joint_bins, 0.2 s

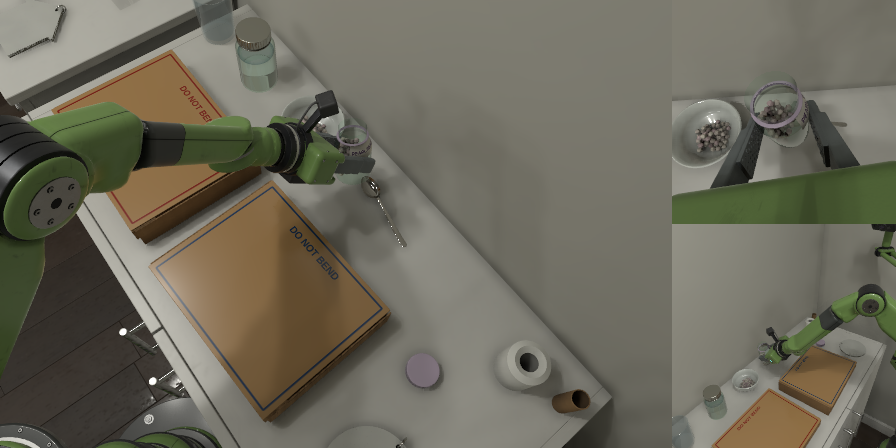R joints 25 49 93 -115 28 -77, 517 -344 96, 44 -64 -63, -65 -71 26, 54. Camera 90 -343 758, 42 2 -91, 13 -99 4

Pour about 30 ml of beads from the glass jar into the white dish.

134 127 130 126 132 152 109
